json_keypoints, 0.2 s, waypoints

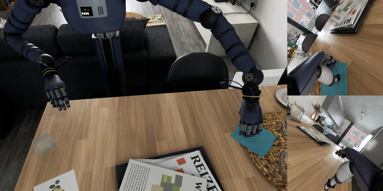R 396 -150 101, 45 26 -85, 80 30 52, 96, tips 15 -12 123, 21 106 124, 4 106 125, -13 107 122, -28 104 102. L 566 597 40, 6 15 -99, -95 33 -1, 25, tips 15 -27 124, 21 -67 125, 4 -66 125, -12 -67 122, -28 -70 109. Camera 985 172 722, -69 3 -72, 7 100 -3
{"right": {"points": [341.2, -181.4, 202.9, 349.1, -167.5, 70.6, 441.9, -132.4, 130.8], "thumb": [15.0, -12.1, 123.0], "index": [21.1, 105.7, 124.2], "middle": [4.0, 106.4, 125.3], "ring": [-12.5, 106.8, 121.6], "little": [-28.2, 104.4, 102.2]}, "left": {"points": [558.5, 579.2, 158.6, 544.7, 604.0, 39.9, 586.9, 589.5, 40.3], "thumb": [15.1, -27.1, 124.2], "index": [21.0, -66.9, 125.5], "middle": [4.1, -66.4, 124.9], "ring": [-12.5, -67.0, 121.7], "little": [-27.6, -69.5, 109.4]}}

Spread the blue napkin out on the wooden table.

{"right": {"points": [341.2, -181.4, 203.1, 349.3, -167.4, 70.8, 442.0, -132.3, 131.0], "thumb": [14.9, -12.0, 123.1], "index": [21.1, 105.6, 124.3], "middle": [3.9, 106.3, 125.3], "ring": [-12.6, 106.7, 121.6], "little": [-28.2, 104.3, 102.2]}, "left": {"points": [559.8, 578.3, 153.4, 545.7, 603.0, 34.7, 588.1, 588.9, 35.1], "thumb": [14.7, -26.3, 124.0], "index": [21.0, -67.1, 125.5], "middle": [4.1, -66.5, 125.0], "ring": [-12.5, -66.9, 121.7], "little": [-27.5, -69.4, 109.4]}}
